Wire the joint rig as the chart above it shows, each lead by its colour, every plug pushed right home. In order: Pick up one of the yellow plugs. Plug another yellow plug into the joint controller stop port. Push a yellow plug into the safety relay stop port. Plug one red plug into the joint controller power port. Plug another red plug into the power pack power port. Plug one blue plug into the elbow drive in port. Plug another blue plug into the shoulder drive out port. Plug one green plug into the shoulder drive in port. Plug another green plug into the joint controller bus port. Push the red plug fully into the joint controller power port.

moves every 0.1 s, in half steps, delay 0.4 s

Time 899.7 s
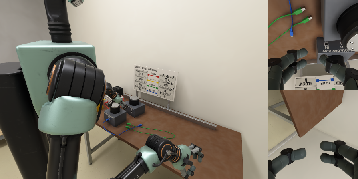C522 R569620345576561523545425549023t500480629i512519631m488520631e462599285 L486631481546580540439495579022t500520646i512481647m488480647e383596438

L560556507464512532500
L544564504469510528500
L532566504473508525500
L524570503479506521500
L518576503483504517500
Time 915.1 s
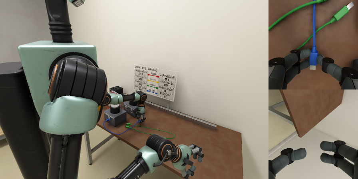C522 R570620345576561523545425549023t500480629i512519631m488520631e462599285 L518668485499600500441499581008t500513645i512488646m488487646e450595446

L488486503500500498500
L476472505504500494500
L464462508509500487500
L456456508515500479500
L454454508519500473500
L454454506524500469500
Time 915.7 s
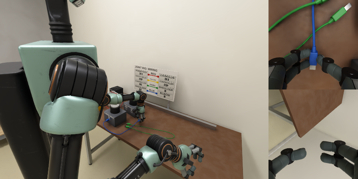C522 R570620345576561523545425549023t500480629i512519631m488520631e462599285 L516666485500600501441500581008t500513645i512488646m488487646e449595446

L454454504528498466500
L452454505530498464500
L450452503532498466500
L446450499532498468500
L446450495529496478500
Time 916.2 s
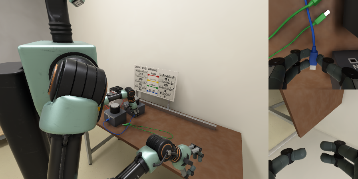C522 R569620345576561523545425549023t500480629i512519631m488520631e462598285 L507655488521597516441499581008t500513645i512488646m488487646e424602442

L446450493523494489500
L447452491518492501500
L449456491513492509500
L458464492509492514500
L468476494507494512500
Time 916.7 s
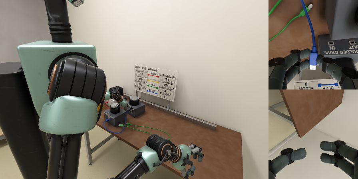C522 R569620345576561523545425549023t500480629i512519631m488520631e462599285 L492640489546577544438493578008t500513645i512488646m488487646e393600436

L482488495502496508500
hold
hold
hold
L498498500
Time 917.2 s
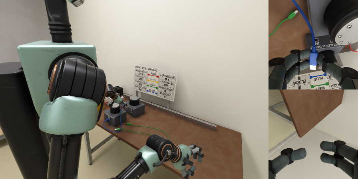C522 R570620345576561523545425549023t500480629i512519631m488520631e462599285 L481631487537576554434481573008t500513645i512488646m488487646e384597433

hold
L502498498 B500500502
L508498494500502500500 B501500506
L512498491500504500500 B503499510
L515500489500506500500 B504499513
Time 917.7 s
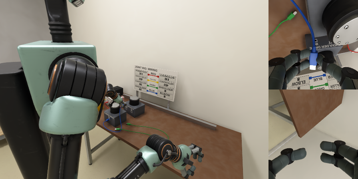C522 R570620345576561523545425549023t500480629i512519631m488520631e462599285 L480631487536576554434480572008t500513645i512488646m488487646e384597433

L521500487500508500500t500474486i500523489m500523489 B504499515
L523498485500508498500 B504499518
L523498483500508498500 B504498520
L523498483500508500500 B505498521
L523498483500508500500 B505499521
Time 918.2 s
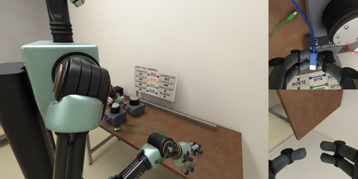C522 R571620350575561525543425551023t500480629i512519631m488520631e465599286 L481631487536576554434480572008t500513645i512488646m488487646e386599429

L523498483500508500500 B505499521
L521500485500508500500 B504499519
L519498487502506500500 B504499517
L515498489502506500500 B503499514
L509498489 B503499511
